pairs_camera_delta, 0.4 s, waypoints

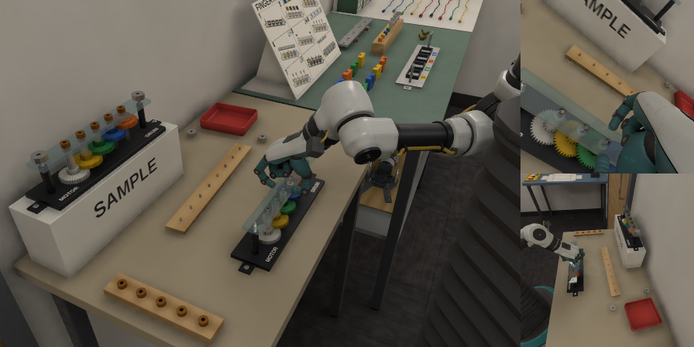R 46 35 866, 1 82 57, -90 -24 36, 21, tips 17 22 106, 17 71 108, 7 45 62, -10 43 56, -22 42 51. Base. Camera 608, 0 -81 -59

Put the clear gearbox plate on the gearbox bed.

position x=+0 y=+5 z=+4 rotation rx=+0.0 ry=-0.1 rz=+0.0 grip=-15 thumb thumb_x=+0 thumb_y=+8 thumb_z=-3 index index_x=+1 index_y=-9 index_z=-4 middle middle_x=+0 middle_y=-1 middle_z=+0 ring ring_x=+0 ring_y=+0 ring_z=+0 little little_x=+0 little_y=+0 little_z=+0 | base forward=+0 left=+0 turn_left=+0.0
